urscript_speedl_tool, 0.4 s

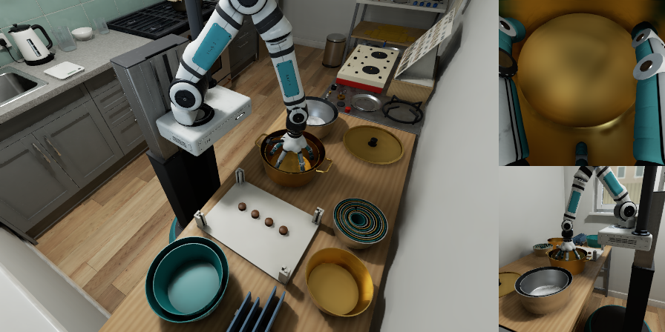R 154 786 749, -1 100 1, 73 0 69, 158, tips 0 -95 141, 87 -29 147, 54 73 147, -54 73 146, -88 -29 146. Base. Camera 835, -2 74 67, 100 3 0

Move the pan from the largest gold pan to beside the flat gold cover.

speedl(in_tool([0.001, -0.002, -0.076, 0.00, 0.00, 0.00]), a=5)
rq_move(0)
set_thumb([0.000, 0.000, 0.000])
set_index([0.000, 0.000, 0.000])
set_middle([0.000, 0.000, 0.000])
set_ring([0.000, 0.000, 0.000])
set_little([0.000, 0.000, 0.000])
set_base([0.000, 0.000, 0.000])
